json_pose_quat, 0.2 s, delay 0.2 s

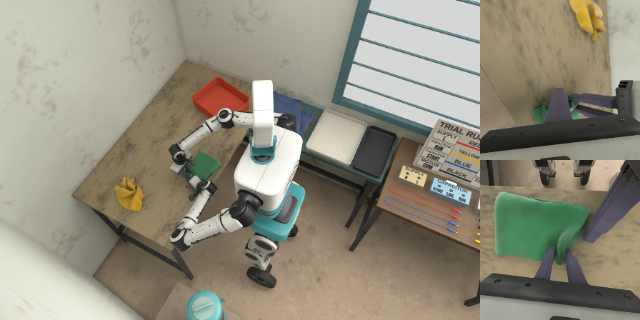R 523 12 828, -1 -7 -100, 13 99 -7, 28. L 475 77 835, 69 -15 -71, 69 -15 71, 0. Base. Camera -243 742 2596, 26 -45 -85, -90 -43 -4
{"right": {"position": [0.523, 0.012, 0.828], "rotation": [0.002, -0.064, -0.997, 0.033], "gripper": 0.028}, "left": {"position": [0.475, 0.077, 0.835], "rotation": [0.297, 0.720, 0.579, 0.241], "gripper": 0.000}, "base": [0.000, 0.000, 0.000]}

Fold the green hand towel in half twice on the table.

{"right": {"position": [0.523, 0.013, 0.842], "rotation": [0.002, -0.064, -0.997, 0.032], "gripper": 0.023}, "left": {"position": [0.475, 0.079, 0.841]}, "base": [0.000, 0.000, -0.001]}
